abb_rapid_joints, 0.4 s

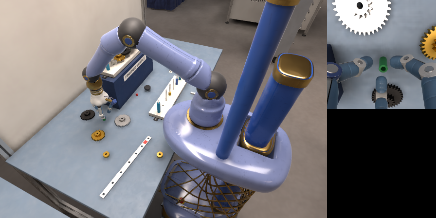R joints -19 51 -10 90 11 41 -58, 564 105 59, -1 -1 -100, 46 89 -1, 30, tips 0 -23 146, 20 11 146, -20 11 147. Torso joints 589. Base. Camera -44 604 822, 32 -62 -71, -89 -45 0
MoveAbsJ [-18.8,50.8,-9.9,89.9,11.2,40.9,-58.5], vmax, fine, tool0;
g_MoveTo 29.6;
Set_thumb [0.0,-22.9,146.3];
Set_index [19.9,11.1,146.3];
Set_middle [-19.8,11.2,146.7];
Set_torso [588.6];
Set_base [0.0,0.0,0.0];

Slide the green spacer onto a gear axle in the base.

MoveAbsJ [-18.8,52.3,-9.9,87.3,11.5,41.4,-58.4], vmax, fine, tool0;
g_MoveTo 29.4;
Set_thumb [0.0,-22.3,146.4];
Set_index [20.0,11.1,146.4];
Set_middle [-20.0,11.4,146.9];
Set_torso [589.6];
